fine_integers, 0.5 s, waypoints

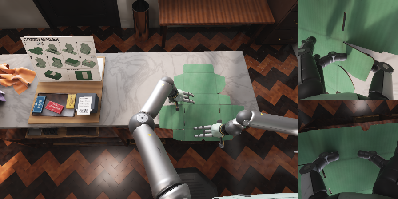R 442 -58 843, 14 16 -98, -1 99 16, 38, tips 0 -29 128, 23 102 129, 0 28 131, -23 102 129. L 642 108 884, 5 -44 -90, 4 90 -44, 8, tips 0 16 128, 23 -78 145, 0 -10 124, -23 -78 145. Base. Camera 200 338 1940, 40 -2 -92, -4 -100 1
44163,-5810,84329,75,29876,2467,3845,0,-2862,12849,2303,10223,12902,0,2754,13055,-2303,10223,12902,64199,10843,88443,430,30001,-6945,778,0,1596,12757,2303,-7794,14501,0,-952,12436,-2303,-7795,14500,0,0,0

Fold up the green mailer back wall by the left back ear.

44177,-5821,84147,80,29887,2541,4154,0,-3152,13122,2303,10231,12892,0,2784,13065,-2303,10231,12892,64266,10830,88460,431,30004,-6932,358,0,1556,13098,2303,-7978,14425,0,-695,12156,-2303,-7980,14424,-2,-5,-3
